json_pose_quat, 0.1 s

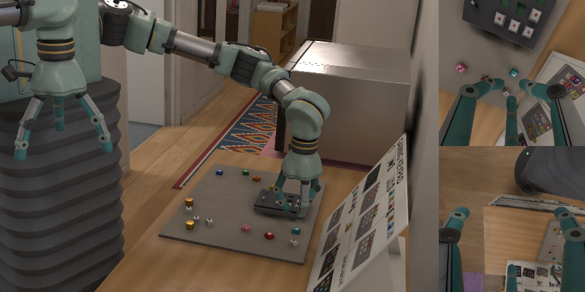R 354 -144 319, 0 0 -100, 0 100 0, 142, tips 0 -82 147, 71 41 147, -71 41 147. L 562 326 76, 0 0 -100, 24 97 0, 29, tips 0 22 146, 20 -11 146, -19 -11 147. Base. Camera 1136 -648 690, -59 71 -38, 76 65 4
{"right": {"position": [0.354, -0.144, 0.319], "rotation": [0.001, 0.000, -1.000, 0.001], "gripper": 0.142, "thumb": [0.000, -0.082, 0.147], "index": [0.071, 0.041, 0.147], "middle": [-0.071, 0.041, 0.147]}, "left": {"position": [0.562, 0.326, 0.076], "rotation": [0.001, -0.118, -0.993, 0.001], "gripper": 0.029, "thumb": [0.000, 0.022, 0.146], "index": [0.020, -0.011, 0.146], "middle": [-0.019, -0.011, 0.147]}, "base": [0.000, 0.000, 0.000]}

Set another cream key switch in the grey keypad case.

{"left": {"position": [0.581, 0.291, 0.065], "rotation": [0.000, -0.209, -0.978, 0.000], "index": [0.019, -0.011, 0.147], "middle": [-0.019, -0.011, 0.146]}}
